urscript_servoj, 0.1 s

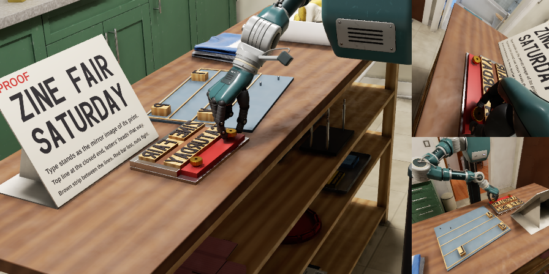R joints 72 48 -108 128 40 -40 32, 358 -5 40, -1 0 -100, 43 90 0, 16, tips 15 25 124, 16 67 126, 7 45 63, -10 42 56, -22 42 51. Torso joints 778. Base. Camera -291 1236 664, 45 -79 -41, -88 -48 -5
servoj([1.2524, 0.8406, -1.8918, 2.2253, 0.7028, -0.6984, 0.5651])
rq_move(213)
set_thumb([0.015, 0.025, 0.124])
set_index([0.016, 0.067, 0.126])
set_middle([0.007, 0.045, 0.063])
set_ring([-0.010, 0.042, 0.056])
set_little([-0.022, 0.042, 0.051])
set_torso([0.778])
set_base([0.000, 0.000, 0.0000])

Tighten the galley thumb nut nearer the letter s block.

servoj([1.3851, 0.8066, -2.0202, 2.1704, 0.9147, -0.5524, 0.3042])
rq_move(205)
set_thumb([0.015, 0.023, 0.124])
set_index([0.016, 0.071, 0.125])
set_middle([0.007, 0.045, 0.069])
set_ring([-0.010, 0.041, 0.060])
set_little([-0.021, 0.040, 0.055])
set_torso([0.780])
set_base([0.000, 0.000, -0.0003])
